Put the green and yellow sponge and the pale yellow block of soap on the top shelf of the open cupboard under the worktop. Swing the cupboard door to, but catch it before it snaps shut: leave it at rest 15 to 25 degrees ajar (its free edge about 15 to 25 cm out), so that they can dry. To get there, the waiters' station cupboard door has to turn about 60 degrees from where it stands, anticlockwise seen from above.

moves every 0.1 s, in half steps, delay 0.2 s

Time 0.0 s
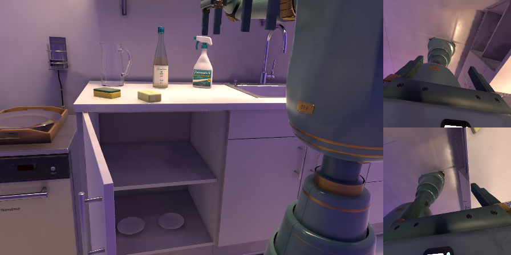C517 R513494489500600500474500597110e542465550 L535493418500600500474500597110e547424348

hold
R486504502500504502500
R461514506499508506500
R437524509497514510500
R416530513497520512500
R406534516499522514500 L502498500
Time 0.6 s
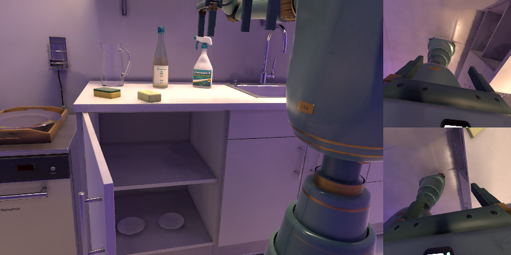C517 R507496490497600500479500598110e541466550 L535493418500600500474500597110e547424348

R401536520498522516500
R401536522498522518500
R401536524500524520500
R403538526502522520500
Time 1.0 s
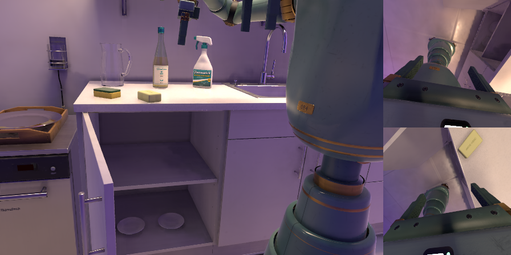C517 R486504494488599499495500600110e538470548 L535493418500600500474500597110e547424348

R405540526502522522496
R406542530502522522500
R408542534503522525494
R410544537503520525500
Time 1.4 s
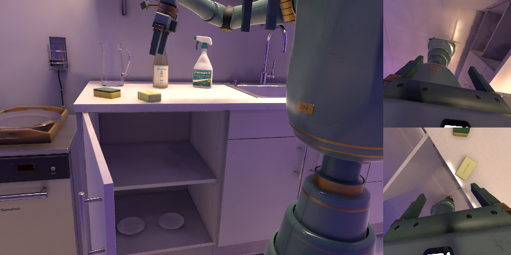C517 R465513500474597503512500599106e534475545 L535493418500600500474500597110e547424348

R413544539505520525500
R415548543507520527500
R418550550509518529494
R426552556509518529500
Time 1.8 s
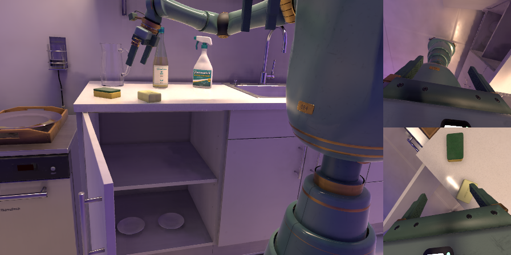C517 R445523509460591512528500596104e529482540 L535493418500600500474500597110e547424348

R433552559511516529500
R446544551511512527500
R462532540508508521500
R479518524504506515500
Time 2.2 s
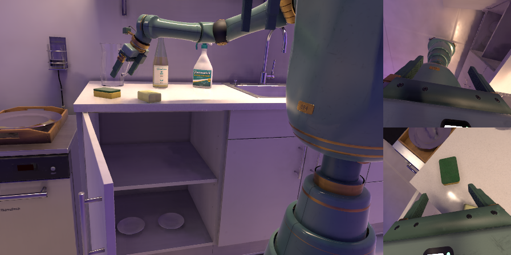C517 R430535521446580524540499592098e527489536 L535493418500600500474500597110e547424348

R493506509503502506503
R500500502502500502500
R500498500500500502495
hold
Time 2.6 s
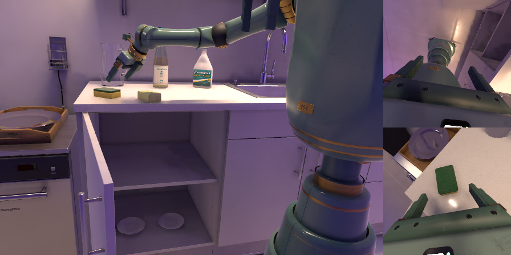C517 R426538526440575529543500590101e527492534 L535493418500600500474500597110e547424348

hold
R487518505
R473540511
R462552514500502500500
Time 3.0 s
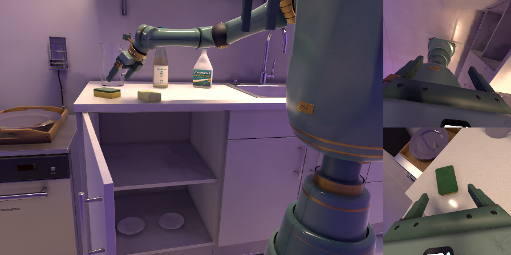C517 R425539526440575529543500590096e527492534 L535493418500600500474500597110e547424348

R458554516
R464548514
R473536511
R485518506
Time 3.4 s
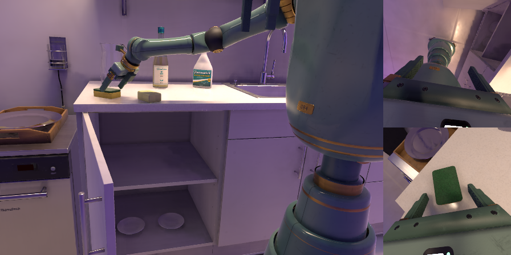C517 R417550529441575529544500590096e521496525 L535493418500600500474500597110e547424348

hold
R500500500
R500500500500500500460
R500498500500500500460
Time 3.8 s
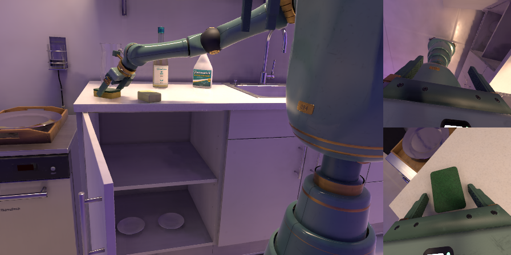C517 R414554530440575529544500590096e518497519 L535493418500600500474500597110e547424348

R500498500500500500467
hold
R502496500
R502476500
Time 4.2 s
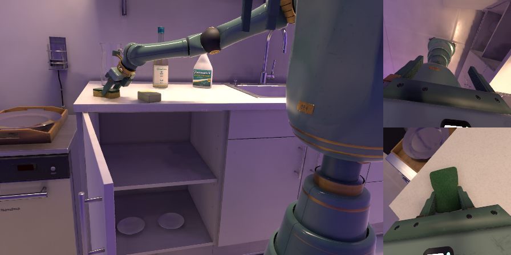C517 R414554530440575529544500590047e518497519 L535493418500600500474500597110e547424348

R500456500
R500448498
R500452500
R500472500
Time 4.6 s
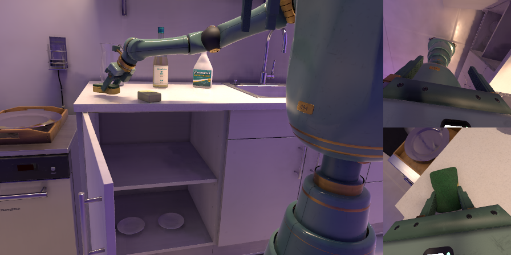C517 R414548530440575529544500590047e518496521 L535493418500600500474500597110e547424348

R500490500
hold
hold
R514500477502502500500
R527502451502504502500
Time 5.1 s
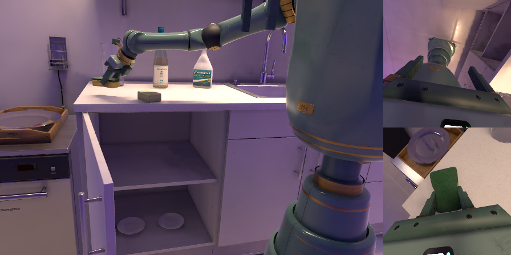C517 R414543530440575529544500590047e519494523 L535493418500600500474500597110e547424348

R536502427502504504500e515512514
R543504414502506504500e512514505
R548504405504506504500
R548504405504506504500
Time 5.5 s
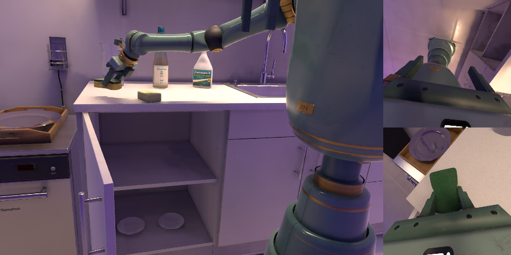C517 R419543521440574531546500589047e521496525 L535493418500600500474500597110e547424348

R549504403502506504500
R548504405502506504500
R548504409504506504500e494528465
R546504412504504504500
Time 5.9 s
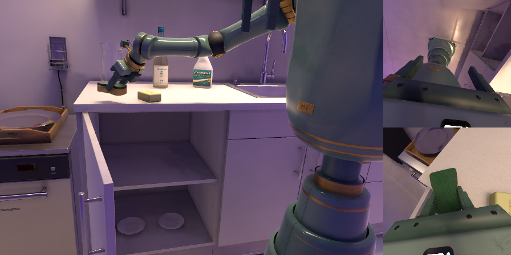C517 R429544500439571535550500587047e522501522 L535493418500600500474500597110e547424348

R536504429504504504500
R525502450
R513500473
hold
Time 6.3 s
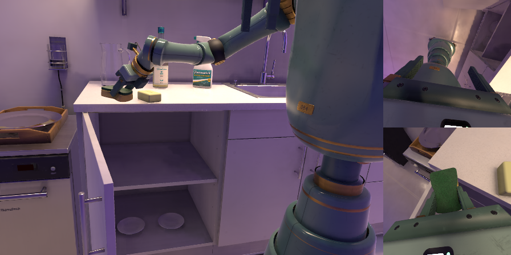C517 R438545482437567539553500585047e521508515 L535493418500600500474500597110e547424348

hold
hold
R502500500
R504508500e509526493 L500508500e504498502
R502524500e518562482 L500524500e508502505
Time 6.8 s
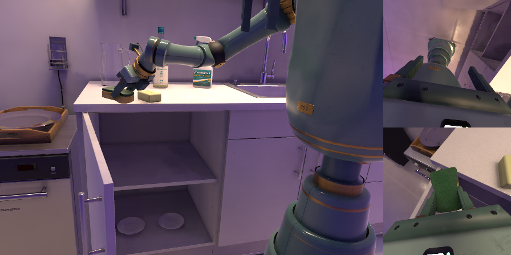C517 R440545479437567539553499585047e521509512 L535493418500600500474500597110e547424348

R500540500e523586474 L500538500e505514507
R500550500e523592470 L498548498e501524506
R500552500e523588468 L498550500e497528506
R502546500e519580470 L500546500e496530504
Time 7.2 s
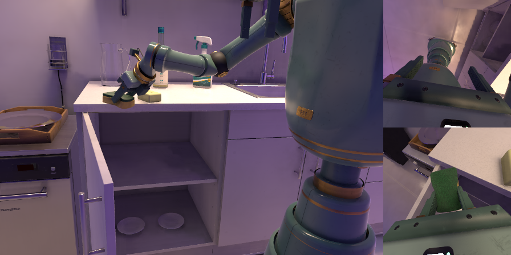C517 R440551479438568539553500585047e524521509 L535498418500600500474500597110e547425349

R502538500e515570473 L502538500e498530502
R502536500e513566473 L502536500500500498500e498528502
R500538500e513566469 L502538500e496530502
R500536500e514566465 L502536500e496528502
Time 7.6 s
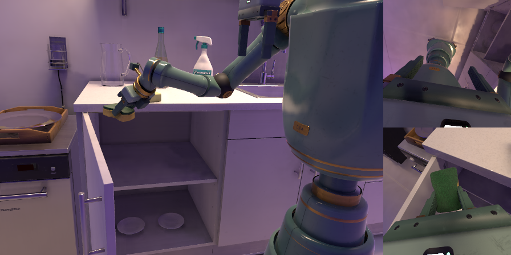C517 R440561479438568539553500585047e529538503 L535508418500600500474500597110e547432350

R502534498e516568461 L502534500e498528502
R502530498e517570452 L502532500500500502500e500526502
R500522500e516568441 L502524500e502522500
Re516544441 L502510500e506510501
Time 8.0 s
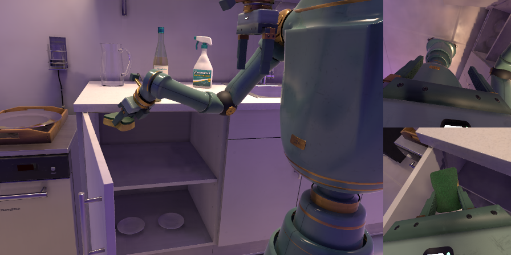C517 R440570479438568539553500585047e532553496 L535517418501600500474500597110e546438351

R502498500 L502500500
R504496500
hold
hold
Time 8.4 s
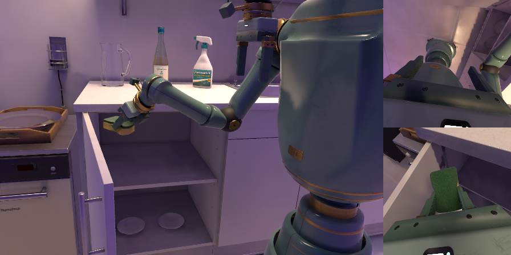C517 R440572479437568539553500585047e535563485 L535519418500600500474500597110e547441351

R508518517500510500500
R520538538498520500500
R530554556498526498500
R539564569498532496500
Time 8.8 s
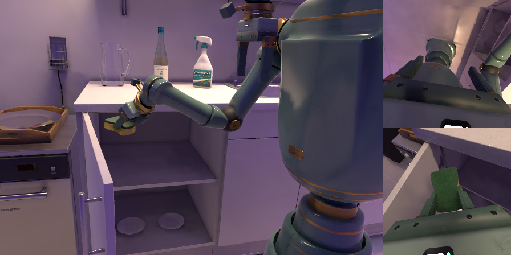C517 R441574480439567541555499583047e536563485 L535520418500600500474500597110e547441351

R543570573498536498500
R541570571496536498500
R541570571496534498500
R543574571496534498500
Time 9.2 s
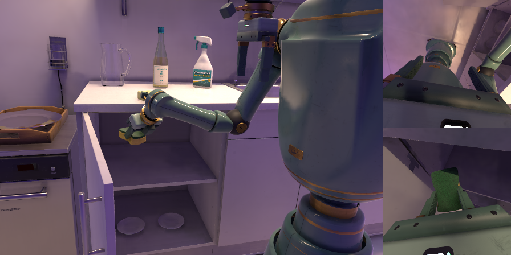C517 R447586493449569552571500570047e543566487 L535520418500600500474500597110e547441351

R541572571496534498500e513502513
R539570570496532498500e504500517
R539572572498530498500e504498519
R539570572498528500500e502498520
